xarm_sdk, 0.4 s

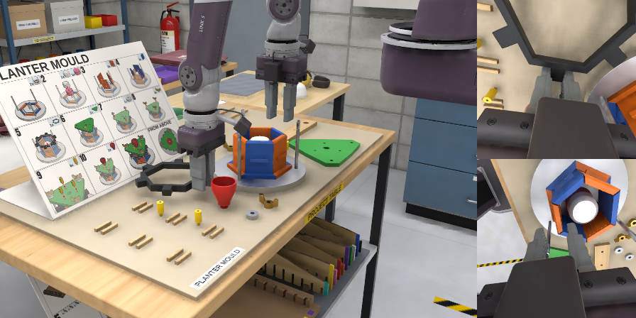R 383 6 160, -1 0 -100, 100 -1 -1, 30. L 467 172 44, 0 0 -100, 0 -100 0, 17. Base. Camera -88 901 467, 50 -78 -38, -84 -54 0
right.set_servo_cartesian([382.9, 6.4, 160.2, -179.7, 0.0, 89.6])
right.set_gripper_position(271)
left.set_servo_cartesian([466.8, 171.9, 44.5, -180.0, -0.2, -0.3])
left.set_gripper_position(154)
base.move(0.0, 0.0, 0.0)

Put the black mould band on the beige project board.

right.set_servo_cartesian([380.7, 5.7, 120.3, -180.0, -0.3, 89.2])
left.set_servo_cartesian([467.2, 171.9, 25.6, -180.0, -0.3, -0.3])
left.set_gripper_position(0)
base.move(0.0, -0.1, 0.0)
